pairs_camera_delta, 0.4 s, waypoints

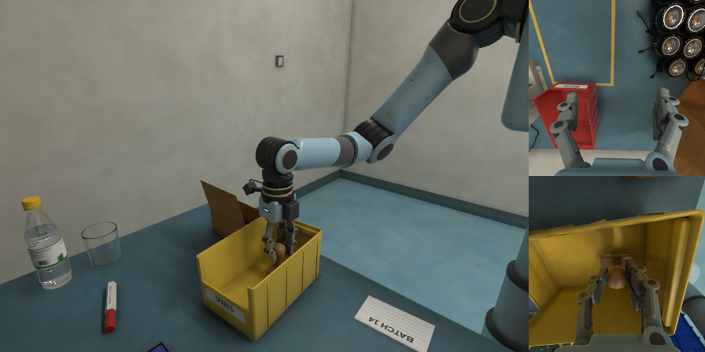R 31 173 666, 3 93 36, 71 -27 65, 27. L 403 242 64, 2 93 36, 70 24 -67, 104. Camera 473, -2 -93 -36

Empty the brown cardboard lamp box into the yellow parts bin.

R: position x=+1 y=+3 z=+2 rotation rx=-0.1 ry=+0.0 rz=+0.2 grip=-3 | L: position x=+0 y=+0 z=+0
